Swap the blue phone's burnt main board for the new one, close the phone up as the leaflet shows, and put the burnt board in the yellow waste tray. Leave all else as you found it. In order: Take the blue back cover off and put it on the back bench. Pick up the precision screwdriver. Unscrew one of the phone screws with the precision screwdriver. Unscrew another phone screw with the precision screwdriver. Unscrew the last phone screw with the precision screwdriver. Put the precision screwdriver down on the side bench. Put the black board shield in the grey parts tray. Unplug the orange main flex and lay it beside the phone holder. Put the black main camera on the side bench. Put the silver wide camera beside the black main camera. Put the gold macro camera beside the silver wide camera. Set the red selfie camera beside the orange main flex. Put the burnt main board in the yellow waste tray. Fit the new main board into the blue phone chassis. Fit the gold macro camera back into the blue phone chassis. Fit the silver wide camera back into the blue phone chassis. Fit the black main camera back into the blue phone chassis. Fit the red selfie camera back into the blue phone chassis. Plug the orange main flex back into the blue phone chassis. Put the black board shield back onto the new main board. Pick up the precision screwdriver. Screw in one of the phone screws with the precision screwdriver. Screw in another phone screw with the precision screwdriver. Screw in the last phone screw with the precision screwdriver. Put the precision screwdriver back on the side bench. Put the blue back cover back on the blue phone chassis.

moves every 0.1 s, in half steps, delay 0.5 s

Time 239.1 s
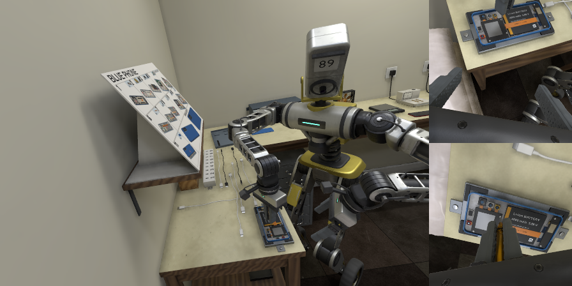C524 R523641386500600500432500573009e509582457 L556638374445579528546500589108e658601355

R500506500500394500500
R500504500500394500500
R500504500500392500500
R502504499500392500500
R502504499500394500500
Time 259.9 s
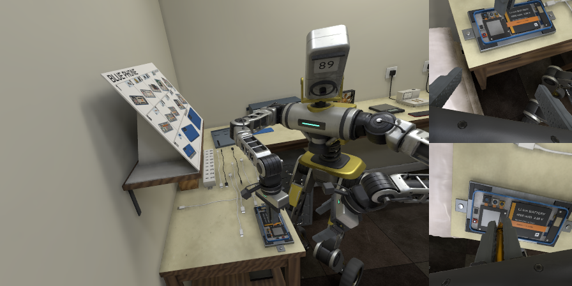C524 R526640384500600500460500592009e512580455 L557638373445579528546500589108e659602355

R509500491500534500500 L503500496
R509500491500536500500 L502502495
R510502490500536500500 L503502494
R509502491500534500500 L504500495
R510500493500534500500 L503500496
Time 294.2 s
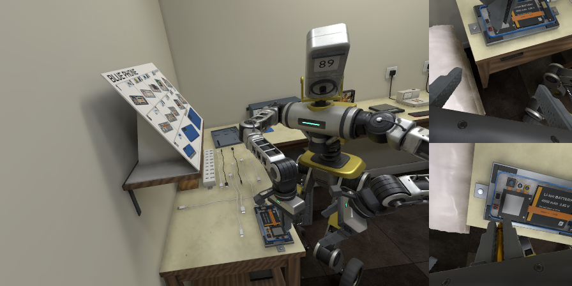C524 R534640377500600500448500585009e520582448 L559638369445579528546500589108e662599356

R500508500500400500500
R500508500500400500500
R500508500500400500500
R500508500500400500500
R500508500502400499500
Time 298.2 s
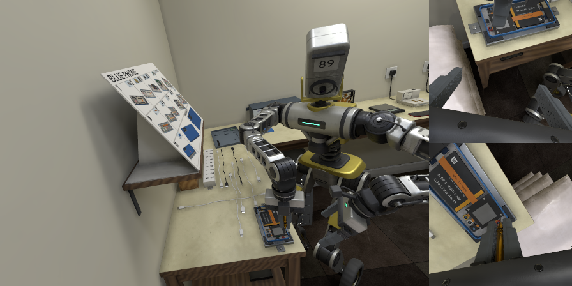C524 R533639376500600500592500462009e521583448 L559638369445579528546500589108e662599356

R494500497500534500500
R494502497500534500500
R494504497498534501500
R493504499498534501500
R493502499500534500500
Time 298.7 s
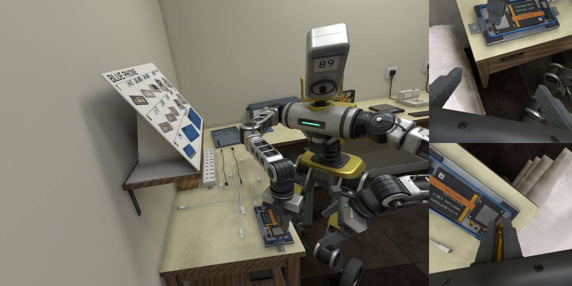C524 R531640376500600500575500433009e521584447 L559638369445579528546500589108e662599356

R495502498500534500500
R496502497500534500500
R497500499500534500500
R497500499500534500500
R497500499500534500500
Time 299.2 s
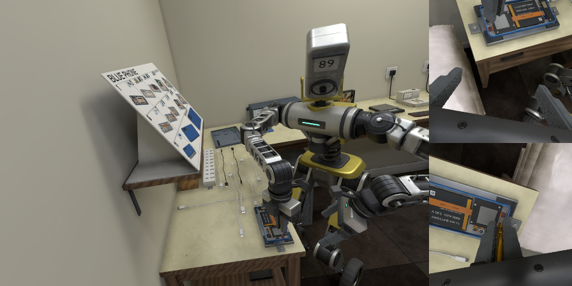C524 R529640375500600500546500411009e521584447 L559638369445579528546500589108e662599356

R499500498500532500500
R500500500500520500500
hold
hold
hold
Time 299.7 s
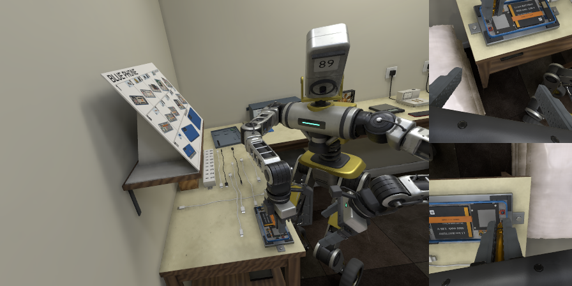C524 R528641375500600500514500401009e522584447 L559638369445579528546500589108e662599356

hold
R500502500
R500504500
R500506500
hold
R501502502
hold
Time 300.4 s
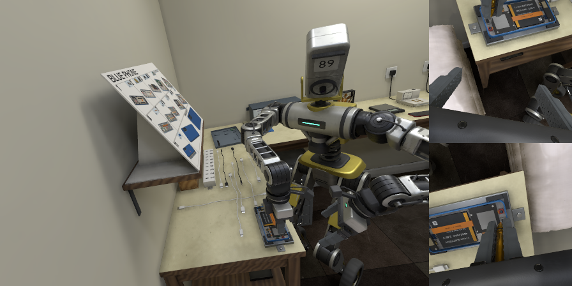C524 R528641375500600500505500400009e522584447 L559638369445579528546500589108e662599356

R499500503
hold
R499498503
hold
R499500503
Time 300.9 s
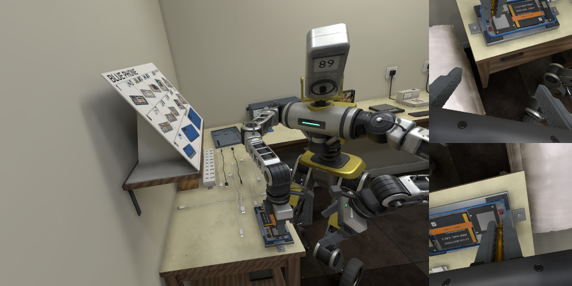C524 R529642375500600500505500400009e521584447 L559638369445579528546500589108e662599356

hold
R498500501
hold
hold
hold
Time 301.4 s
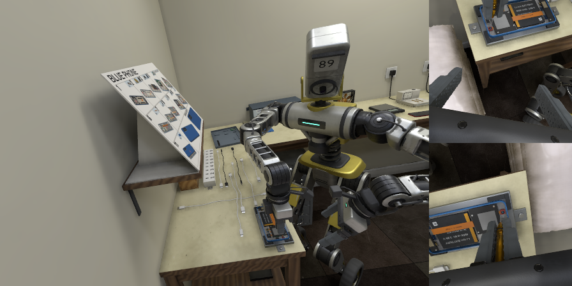C524 R528641375500600500505500400009e521584447 L559638369445579528546500589108e662599356

hold
hold
hold
hold
hold
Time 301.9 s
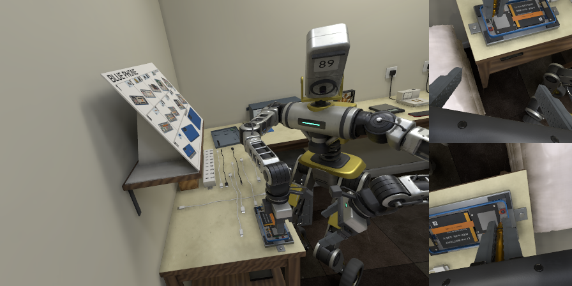C524 R528641376500600500505500400009e520584448 L559638369445579528546500589108e662599356

R500498500 L499494503503500505500
R500494500500502500500 L496486505506500511489
R502482499500504500500 L495478507508500516500
R500470500500508500500 L491474509511500521483
R500466504500520500500 L492474511511500521500
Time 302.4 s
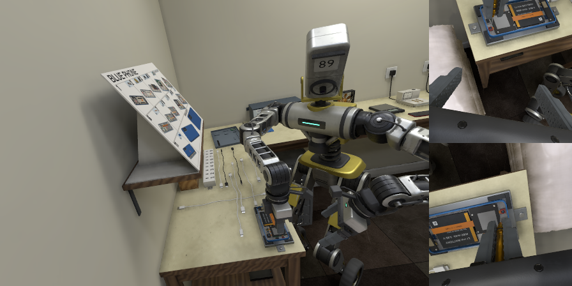C524 R528641376500600500505500400009e520584448 L559638369445579528546500589108e662599356

R498468508500532500500 L491474514511500521492
R495468512502536499500 L489474513511500521500
R492468515500536500500 L485478515511500521492
R490470519500534500500 L483478518511500521500
R489470522500534500500 L481476519511500521491
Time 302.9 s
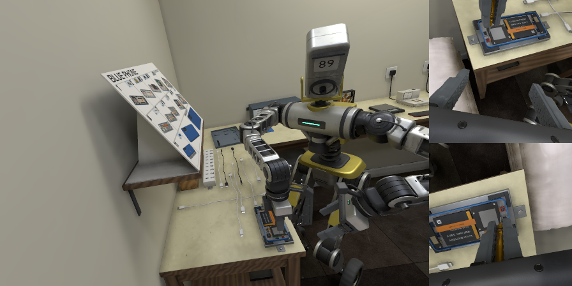C524 R528637376500600500499500400009e520581448 L558633371435568534546500589089e666597357

R488470524500536500500 L479476520511500521500
R490472524499536498500 L476478522511500521492
R489472522501536497500 L472480524511500521500
R489476522502534499500 L471482527511500521492
R492478523500534500500 L470484525511500521500
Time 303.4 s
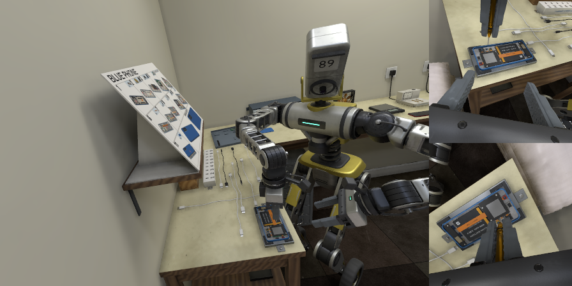C524 R526628380500600500466500406009e516576452 L554626375423550540546500589064e668596359

R493478522500536500500 L468486524511500521491
R492478523500536500500 L464488526509500518500
R490480524502534499500 L460488531508500516492e463538495
R490482524502534499500 L453488532508500514500
R492484523500536500500 L449490532508500514493
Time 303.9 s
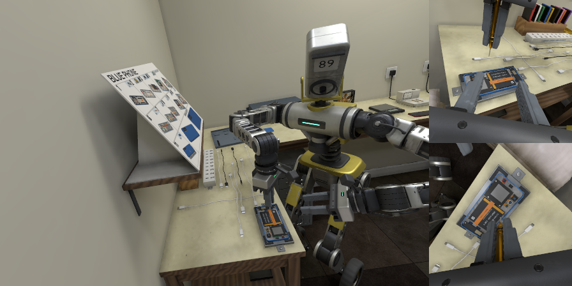C524 R523621386500600500436500423009e510572458 L547621382415529544546500589048e665603358

R493484524500534500500 L446490531508500514500
R493486522500530500500 L448492530507500512496
R495490516500524500500e492484515 L457496525505500509500
R498494513502516499500 L469498519504500507500
R498498508500508500500 L485500510
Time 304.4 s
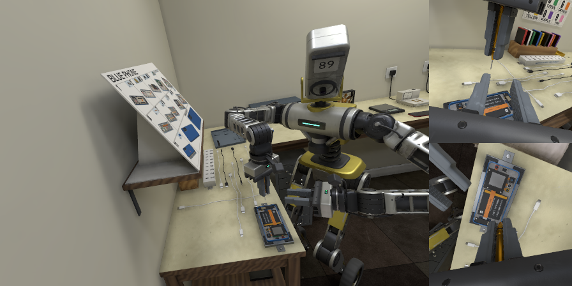C524 R521615393501600500414500449009e506569464 L535617389412511546546500589024e654615357

R498500501 L495500503
hold
hold
L495502503500500500503
L489504506500500500495
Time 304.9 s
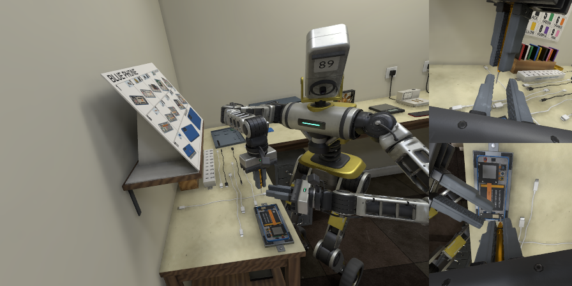C524 R519612398501600500405501470009e504566468 L523616396412500547547500588020e643623359

L485504506
L484504504
L485504506
L487502505
L492502502
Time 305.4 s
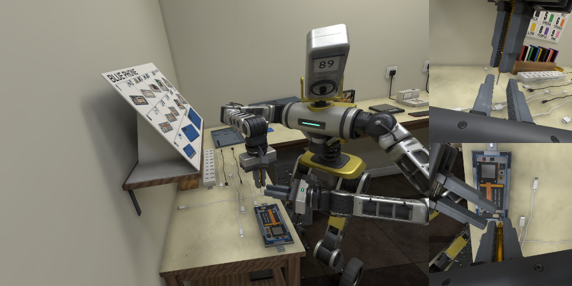C524 R519612397500600500404500470009e504566468 L522616397411500546546500589020e641623359

L498500501500500500503
hold
L500500500500500500494
hold
hold
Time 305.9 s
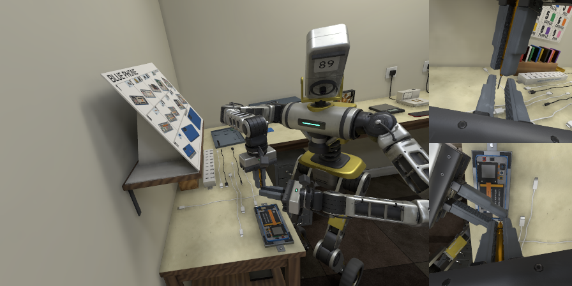C524 R519612397500600500405500470009e504566468 L518617398411500546546500589015e637624359

L497498499
L496496500500500500488
hold
hold
hold
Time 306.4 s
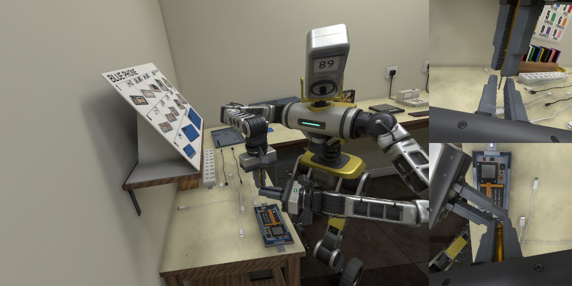C524 R519612397500600500405500470009e504566468 L518617398411500547547500589012e637624359

L498500501
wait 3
R503502501500500500515
R503502501500500500508
hold
R500500500
R500500500500500500510
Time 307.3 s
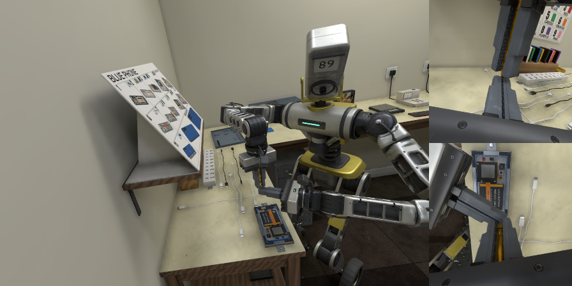C524 R519612398500600500405500470009e504566468 L518616398411500547547500589001e637624358

R500498500
hold
hold
R500496500500500500503
R500488500
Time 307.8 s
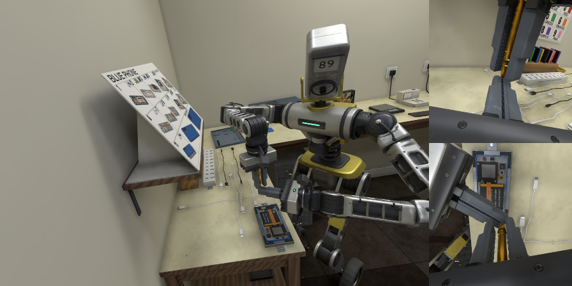C524 R519612398500600500405500470027e504566468 L517616398411500547547500589001e637624358

R498484505
R495484516
R490482532500502500504
R486480550
R483484561502500499506
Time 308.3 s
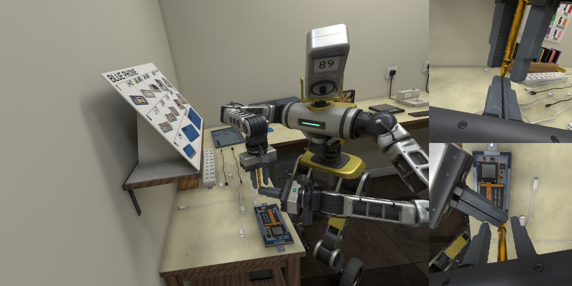C524 R519611398500600500405500470030e504566468 L517616398411500547547500589001e637623358

R482488564
R485492549
R492498523500500500500
hold
hold
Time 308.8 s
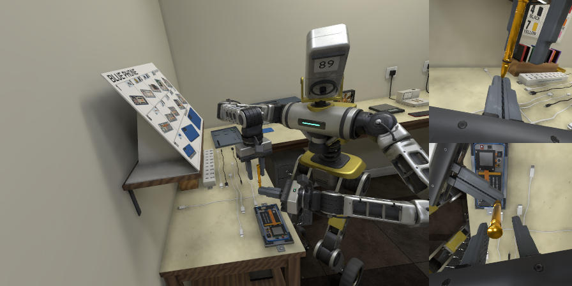C524 R516606408500600500404500471040e499563477 L517616398411500547547500589001e637623358

hold
R499500512500494500500 L502502492496498493500
R500500525500486500504 L504504482493494483500
R500502538500480500500 L500504475490494476500
R501506545500476500500 L497508472488494473500
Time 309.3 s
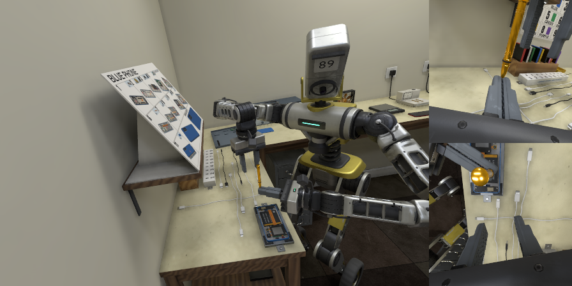C524 R514605415500600500404500471040e496563483 L517616398411500547547500589001e637623358

R501506545500474500500 L494512472488492468500
R503504544502474499500 L493516470488492468500
R503504539502474499500 L490518469488492468500
R502504533501474502500 L488522473488494465500
R502506524501474502500 L488522473488494465500
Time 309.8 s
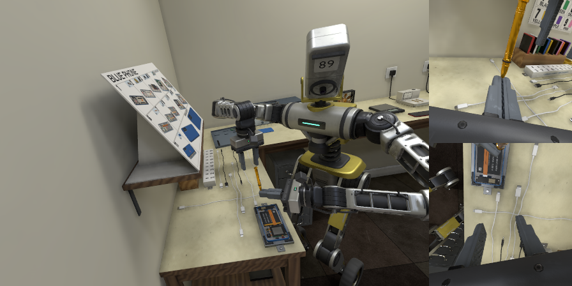C524 R514606422500600500410500457044e494565490 L517618394411518542543499590001e636604350

R502508517502474499500 L488524473488494468500
R502508512502474499500 L487524475488494468500
R504508512500476500500 L486526478488492468500
R503508510500474500500 L486526478488492468500
R502508508500474500505 L488524477488494468500
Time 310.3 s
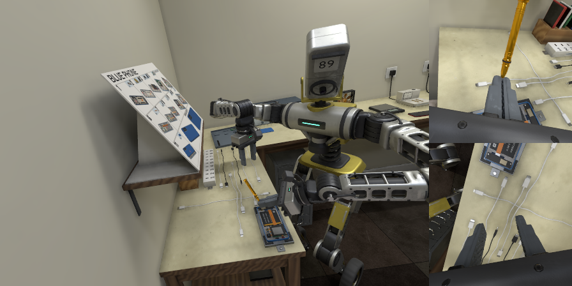C524 R515607432499600500423500436044e491567498 L515623386419549532536497593001e628587348

R502510508500474500500 L490524478488494468500
R502512508500474500500 L491524480488494468500
R504512507500474500500 L491524482489494467500
R506512506500474500500 L491526482491494466500
R507514505500476500500 L492528481491492466500
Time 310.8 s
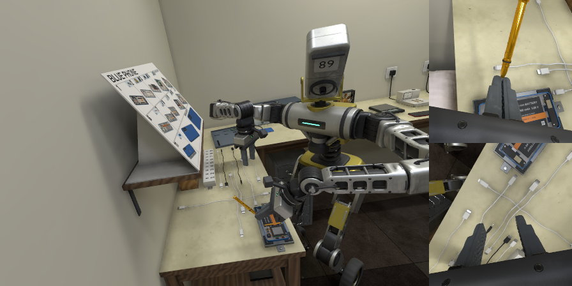C524 R515610435499600500444500417049e490569501 L511631378439577519529499596001e616581350

R507514505502476499503e498504505 L495528482492492468500
R507514505502474499500 L496528484492494468500
R506514503500474500497 L497530486492494468500
R508516502499474498500 L499530489493494470500
R510516502499474498500 L500530491494496472500
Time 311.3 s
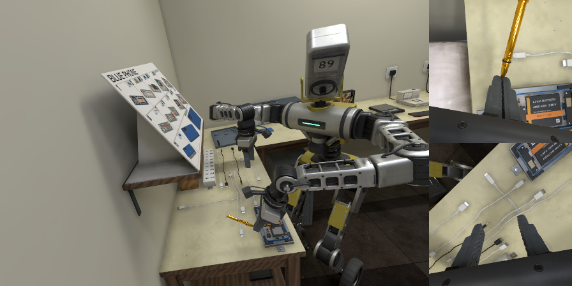C524 R517613437499600500464500407049e489572502 L509638373463593510523499597001e600578356

R509516500500476500500 L501528493493498479500
R509514500500478500500 L501524497495498487500
R509512500500482500500 L501518497498500492500
R506508499500486500500 L501514497500500496500
R503504501
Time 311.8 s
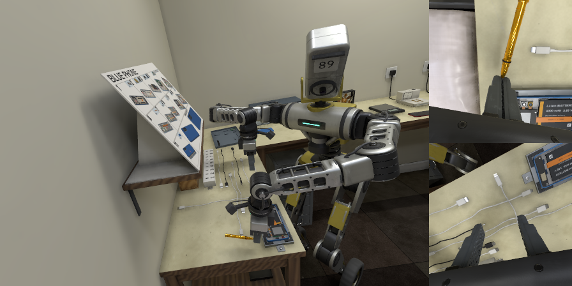C524 R519618438500600500491500400049e489575502 L508646370494600502517499599001e584580366

hold
R500500500
L500500500
hold
L500502500
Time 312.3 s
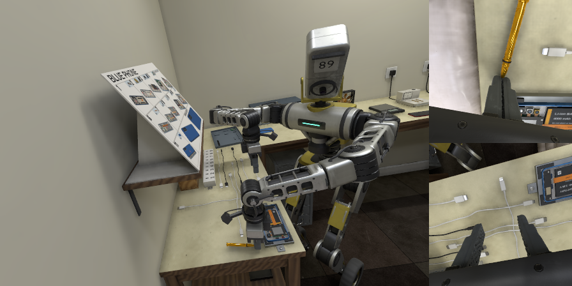C524 R521620438500600500504500400049e489576502 L509650369500600501517499599001e580583370

L498504501
L499506503
L497506504
L499504503
L499504503
L499504503
L499504503499500498500
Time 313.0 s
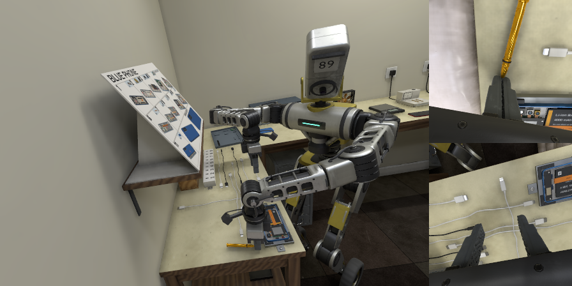C524 R521620438500600500503500400049e489576502 L508651369500600501517499599001e580584370

L498502501
hold
hold
hold
hold
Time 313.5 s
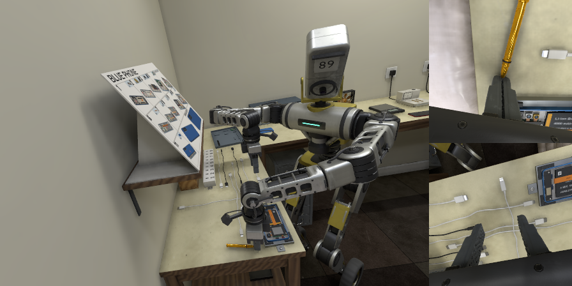C524 R521620438500600500503500400049e489576502 L508652370500600500517500599001e579584371

hold
L500502500500500500514
L500502500500500500506
L502502499500500500497
hold
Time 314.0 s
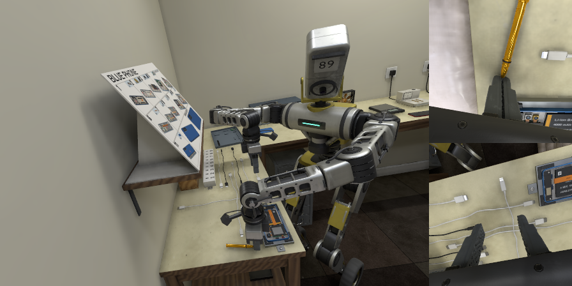C524 R521620438500600500503500400049e489576502 L508652370500600500517500599001e579585371

hold
hold
L500502500499500498504
hold
hold
hold
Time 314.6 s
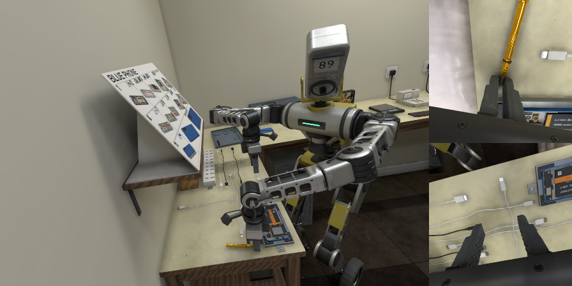C524 R521620438500600500503500400049e489576502 L508652370500600500517500599008e579584371

L500496500500500500504e498490501
R500502500 L500490500500500500512
L499482503
L501478502501500502507
R501500497 L500474500
R501502497 L503472496501500502508
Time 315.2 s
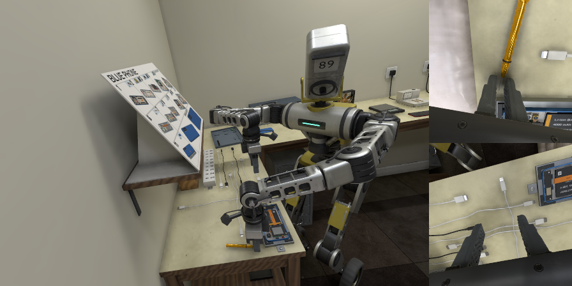C524 R521620438500600500503500400049e489576502 L508652370501600500517500599017e579584371

R501502497 L513466491501502506500
R500502496 L527458483503502510508
R502502495 L542454477504502512500
R501504493 L552456475502502512507e575468453
R502504490 L554468478502504512500
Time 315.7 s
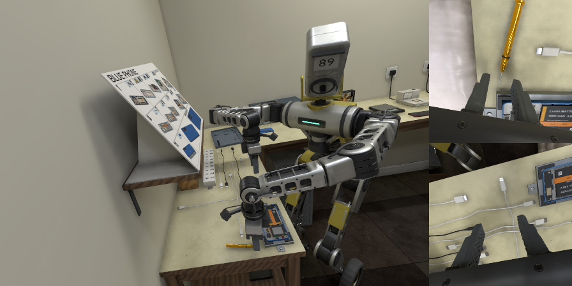C524 R521620438500600500503500400049e489576501 L508647370500600500517500599040e580580370

R500506484 L552480483504504512508
R500514462 L547490491504502516500
R503522437 L545500499504500520507
R502528419 L546504505507500521500
R502532410 L544504511507502521508
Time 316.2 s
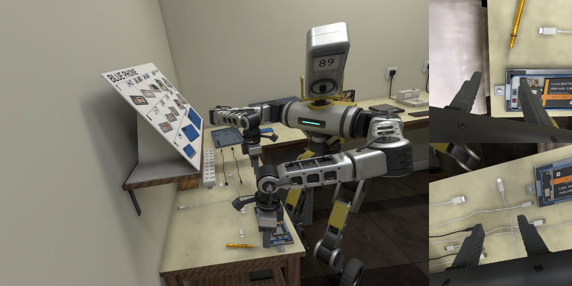C524 R521621436500600501503501400049e489577500 L519636365489599502519500598055e598573358

R501532409 L544504515505502522500
R503528412 L544504515505500522508e581512491
R504528414 L542504519505500522500
R505530411 L538502521505502522507
R505530411 L535504520506502520500
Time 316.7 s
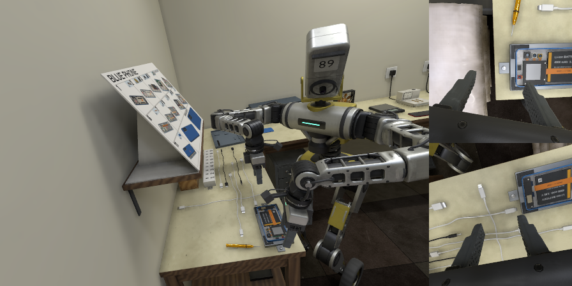C524 R521627421500600501503501400049e493579483 L532634364471596506520500598078e621575350

R504528418 L531506520505502518508
R503530437 L527510522506502515500
R503530455 L527514524504502512506
R500530470 L524516524503502510500
R500530482 L522516520503502510504
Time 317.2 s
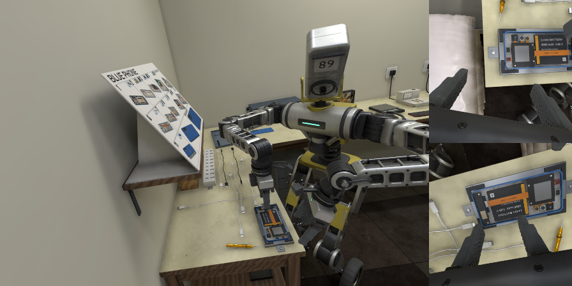C524 R523635396500600501503501400049e504583463 L543635370451587510522500598093e642580349

R497528490 L516512517502500508500
R500520496 L509508513501500506500
R499510498 L504504507
hold
hold
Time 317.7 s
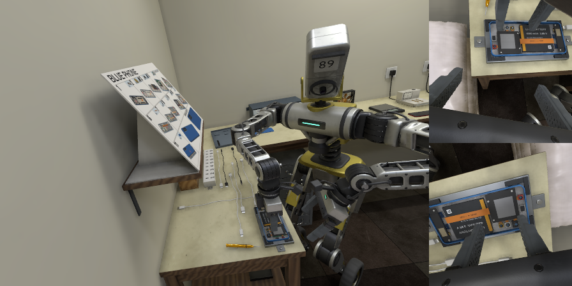C524 R524643382500600501503501400049e513588453 L551638376441579514523500597110e654584352

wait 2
R498502501
R499504503
R501506502
R500504500
R497504499
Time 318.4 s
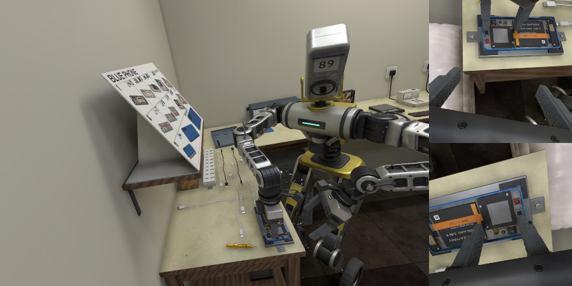C524 R523647381500600500503500400049e514589453 L552640378438577515523500597110e656585352

R497504499
R500502500
hold
hold
hold
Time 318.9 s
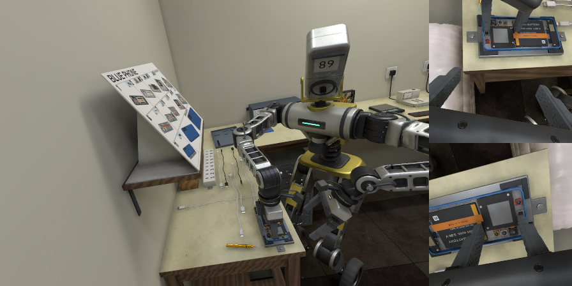C524 R523648382500600500503500400049e514590453 L552640378438577515523500597110e655585352

hold
R499500498500500500496
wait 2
R501500502500500500497
hold
R501500502500500500496
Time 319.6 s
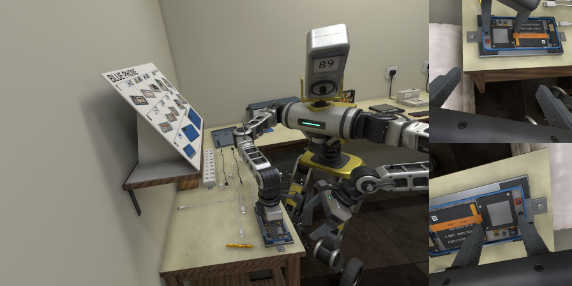C524 R523648381500600500503500400046e514590453 L552640378438577515523500597110e655585352

R499500503500500500509
hold
hold
hold
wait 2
R500500500503500501508
